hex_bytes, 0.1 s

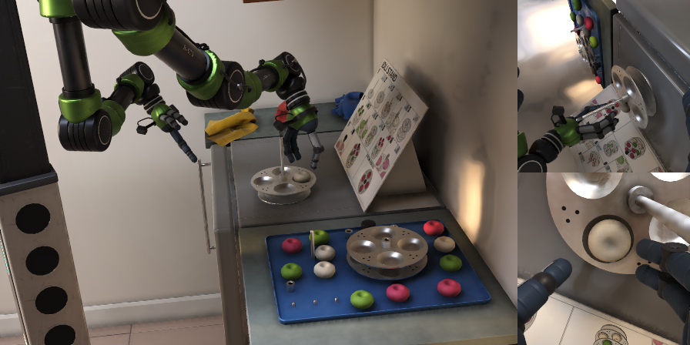R 67 759 1683, -1 100 0, -64 0 77, 52, tips 0 -35 146, 12 34 147, -12 33 147. L -240 718 1757, 57 35 -74, 9 87 48, 126, tips 0 75 145, 12 -74 147, -12 -74 147. Base. Camera 1704, -3 42 91, 100 7 0

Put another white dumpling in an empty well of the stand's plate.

8137527AB8028017E395E800800800800800800800800800800800800800800800000800800800800800800800800800800800800
